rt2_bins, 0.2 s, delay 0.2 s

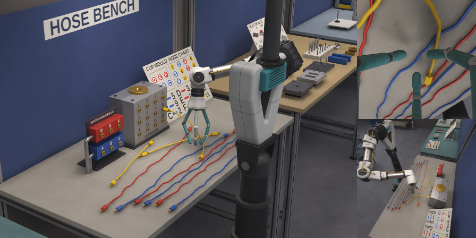R 469 -321 42, -14 24 -96, -99 -7 13, 38, tips 0 -25 200, 22 13 200, -22 13 199. Base. Camera -831 1565 1159, 54 -74 -40, -80 -60 0

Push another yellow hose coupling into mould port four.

0 120 134 135 128 128 143 168 128 124 128 131 130 128 124 130 128 128 128 128
